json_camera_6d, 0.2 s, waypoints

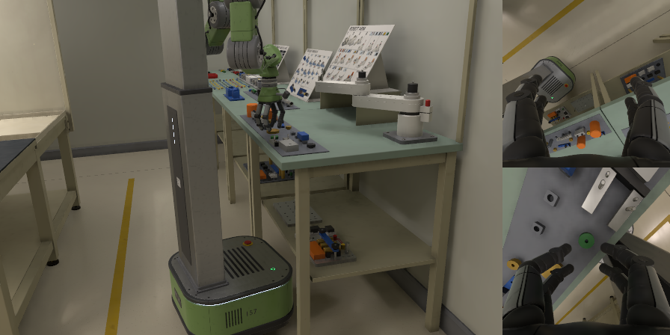R 73 -158 1679, 4 95 30, -65 25 -71, 42, tips 19 -29 146, 18 29 146, -18 29 146, -18 -29 146. L -327 -443 2111, 5 95 30, 33 -30 90, 126, tips 18 74 147, 18 -74 147, -18 -74 147, -18 74 147. Base. Camera 1196, -4 -95 -30
{"right": {"position": [0.073, -0.158, 1.679], "rotation": [0.755, 0.165, -0.635, -0.655, 0.254, -0.712], "gripper": 0.042, "thumb": [0.019, -0.029, 0.146], "index": [0.018, 0.029, 0.146], "middle": [-0.018, 0.029, 0.146], "ring": [-0.018, -0.029, 0.146]}, "left": {"position": [-0.327, -0.443, 2.111], "rotation": [-0.944, -0.055, 0.327, 0.328, -0.301, 0.895], "gripper": 0.126, "thumb": [0.018, 0.074, 0.147], "index": [0.018, -0.074, 0.147], "middle": [-0.018, -0.074, 0.147], "ring": [-0.018, 0.074, 0.147]}, "base": [0.000, 0.000, 0.000]}

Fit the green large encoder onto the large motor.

{"right": {"position": [0.073, -0.142, 1.683], "rotation": [0.755, 0.165, -0.635, -0.655, 0.253, -0.712], "gripper": 0.042, "thumb": [0.019, -0.029, 0.146], "index": [0.018, 0.029, 0.146], "middle": [-0.018, 0.029, 0.146], "ring": [-0.018, -0.029, 0.146]}, "left": {"position": [-0.327, -0.443, 2.111], "rotation": [-0.944, -0.056, 0.326, 0.328, -0.301, 0.895], "gripper": 0.126, "thumb": [0.018, 0.074, 0.147], "index": [0.018, -0.074, 0.147], "middle": [-0.018, -0.074, 0.147], "ring": [-0.018, 0.074, 0.147]}, "base": [0.000, 0.000, 0.000]}
